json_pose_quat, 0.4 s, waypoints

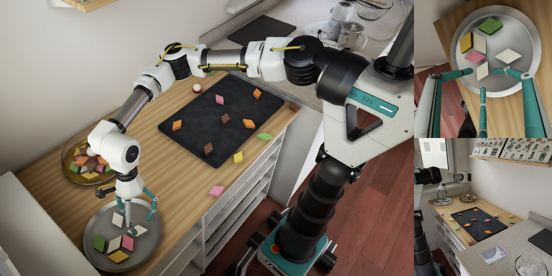R 557 -365 52, 16 16 -98, -70 -68 -22, 56, tips 0 -34 200, 30 17 200, -30 17 199. Base. Camera 699 83 915, -48 -47 -74, -70 71 0
{"arm": {"position": [0.557, -0.365, 0.052], "rotation": [0.104, -0.914, 0.389, -0.041], "gripper": 0.056, "thumb": [0.000, -0.034, 0.200], "index": [0.030, 0.017, 0.200], "middle": [-0.030, 0.017, 0.199]}, "base": [0.000, 0.000, 0.000]}

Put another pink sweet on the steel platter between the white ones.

{"arm": {"position": [0.404, -0.422, 0.082], "rotation": [0.079, -0.860, 0.503, -0.030], "middle": [-0.030, 0.018, 0.199]}}
